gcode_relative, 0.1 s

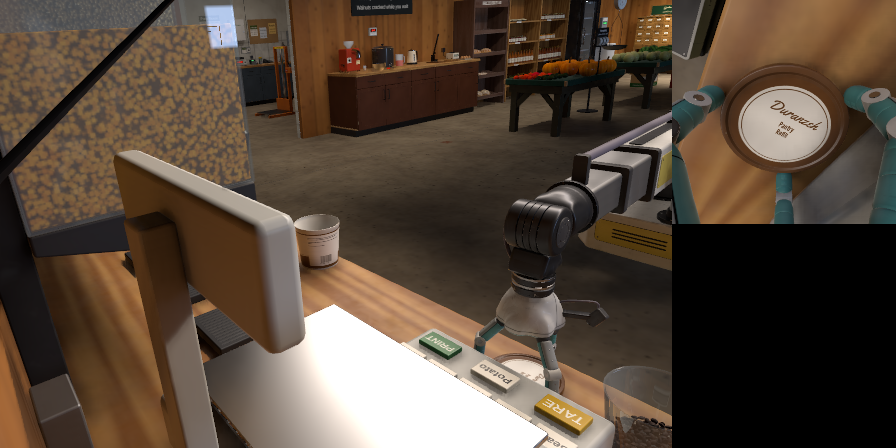R -9 633 13, 0 0 -100, -1 100 0, 113, tips 0 -65 146, 56 32 146, -56 32 146. Camera -351 1235 526, 75 -56 -36, -61 -79 -6

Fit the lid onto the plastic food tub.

G91 G1 X0.4 Y-1.0 Z0.7 A0.0 B0.0 C0.0 S96.7
M100 (thumb) 0.0 8.8 0.9
M100 (index) -11.1 -5.9 -0.1
M100 (middle) 11.1 -6.8 -0.9
